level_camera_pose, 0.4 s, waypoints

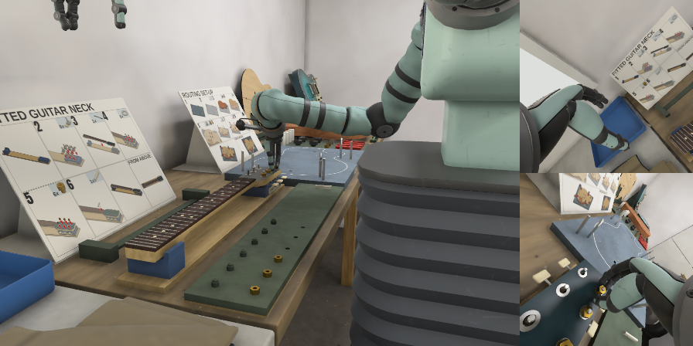R 37 271 1193, 0 100 0, 26 0 97, 20, tips 13 24 104, 20 58 105, 6 56 105. L -227 -61 631, 0 100 0, 94 0 -34, 70, tips 12 2 105, 18 -80 105, 3 -81 105. Base. Camera 329, 0 24 97, 100 0 0
R509568548500600500526500597020t500500500i500500500m500500500 L443485408500600500594500466070t500500500i500500500m500500500 B500500500

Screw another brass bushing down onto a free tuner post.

R509568549500600500474500597021t500498500i500499500
